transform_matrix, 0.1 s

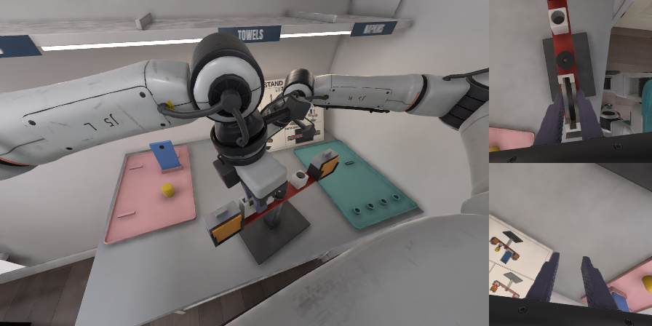R 522 -249 992, 38 17 -91, -38 92 1, 38. L 305 -138 1056, 3 -20 -98, -99 -13 0, 21. Base. Head -25 45. Camera 144 -34 1362, 64 -30 -71, -42 -91 0
right matrix: -0.840 -0.383 0.385 0.522 -0.345 0.924 0.166 -0.249 -0.419 0.007 -0.908 0.992; gripper: 0.038
left matrix: 0.129 -0.991 0.028 0.305 -0.971 -0.132 -0.200 -0.138 0.202 -0.001 -0.979 1.056; gripper: 0.021
base: 0.000 0.000 0.000
head: -0.435 0.786

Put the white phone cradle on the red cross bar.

left matrix: 0.129 -0.991 0.028 0.304 -0.971 -0.132 -0.200 -0.138 0.202 -0.001 -0.979 1.054; gripper: 0.012
